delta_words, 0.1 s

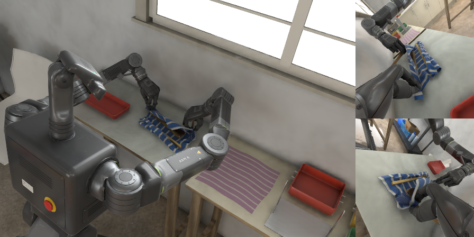R 129 938 1054, 2 99 10, -98 0 17, 4, tips 16 38 124, 25 57 125, 7 57 125, -10 42 56, -22 41 51. L -72 939 1207, 6 100 -4, -75 7 65, 0, tips 12 -44 124, 24 -47 125, 7 -55 128, -10 -43 56, -22 -42 51. Base. Camera 1757, 4 64 77, 100 -7 0

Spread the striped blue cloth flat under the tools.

R right 1 tipaway 0 close 4t504537478i494479490m497479488r500500500l500500500 L left 3 down 1 away 3 tipaway 0t509460476i492518490m497525483r500500500l500500500 B500500500
